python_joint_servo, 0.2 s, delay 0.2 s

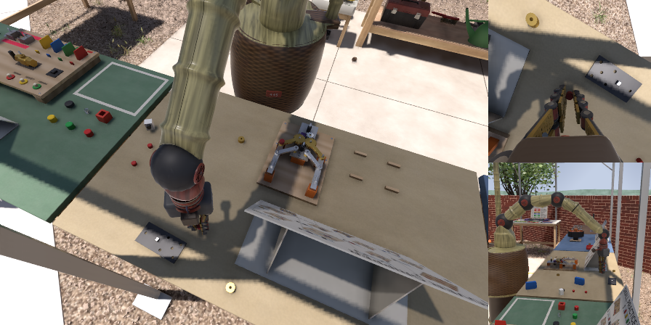R joints 16 50 24 58 0 48 -27, 749 -198 891, 1 0 -100, 19 -98 0, 13. Torso joints 315. Base. Camera 950 -89 1501, -55 -1 -83, -7 100 4
arm.servo_j([0.272, 0.870, 0.412, 1.008, 0.007, 0.839, -0.468])
arm.gripper.move(0.013)
torso.move(0.315)
base.move(0.000, 0.000, 0.000)

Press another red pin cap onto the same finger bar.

arm.servo_j([0.233, 0.667, 0.497, 1.210, 0.008, 0.758, -0.339])
arm.gripper.move(0.000)
